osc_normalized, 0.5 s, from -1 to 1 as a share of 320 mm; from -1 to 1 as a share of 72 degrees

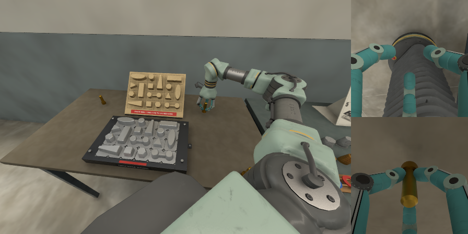R 464 -506 38, 0 0 -100, -42 -91 0, 12, tips 0 -14 146, 12 8 145, -11 6 145. L 364 378 86, 0 0 -100, 94 -33 0, 43, tips 0 30 146, 26 -15 146, -26 -15 146. Base. Camera 94 -47 493, 61 -40 -69, -55 -84 0

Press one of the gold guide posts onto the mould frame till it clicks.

[0.049, 0.412, 0.155, 0.000, 0.000, 0.000, 1.00, 0.000, 0.012, -0.007, -0.013, -0.007, -0.015, 0.011, -0.010, -0.012, 0.000, 0.002, -0.001, 0.000, 0.000, 0.000, 0.39, 0.000, 0.000, 0.000, 0.000, 0.000, 0.000, 0.000, 0.000, 0.000, 0.000, 0.000, 0.000]
